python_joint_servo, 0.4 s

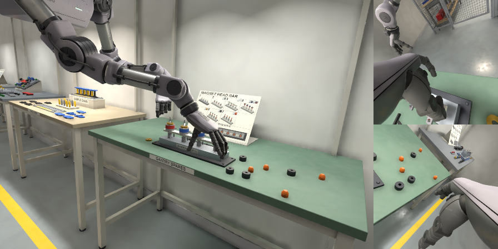R joints 32 -16 47 157 44 -164, 622 9 983, 0 0 -100, 100 0 0, 96, tips 15 -12 123, 26 105 124, 5 106 125, -16 106 122, -40 102 103. L joints -21 35 115 62 -68 -57, 315 312 1013, 0 0 -100, -42 91 0, 29, tips 15 -16 108, 24 -76 109, 5 -43 74, -11 -40 66, -27 -38 59. Torso joints 717. Base. Camera 756 -685 1235, -28 93 -23, 95 30 5
right.servo_j([0.554, -0.273, 0.814, 2.743, 0.760, -2.870])
right.gripper.move(0.096)
right.move_thumb(0.015, -0.012, 0.123)
right.move_index(0.026, 0.105, 0.124)
right.move_middle(0.005, 0.106, 0.125)
right.move_ring(-0.016, 0.106, 0.122)
right.move_little(-0.040, 0.102, 0.103)
left.servo_j([-0.364, 0.603, 2.010, 1.085, -1.187, -0.996])
left.gripper.move(0.029)
left.move_thumb(0.015, -0.016, 0.108)
left.move_index(0.024, -0.076, 0.109)
left.move_middle(0.005, -0.043, 0.074)
left.move_ring(-0.011, -0.040, 0.066)
left.move_little(-0.027, -0.038, 0.059)
torso.move(0.717)
base.move(0.000, 0.000, 0.000)

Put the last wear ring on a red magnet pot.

right.servo_j([0.553, -0.273, 0.814, 2.741, 0.759, -2.869])
left.servo_j([-0.484, 0.629, 1.763, 1.244, -0.981, -1.321])
left.move_index(0.024, -0.077, 0.109)
left.move_ring(-0.012, -0.041, 0.066)
left.move_little(-0.027, -0.038, 0.060)
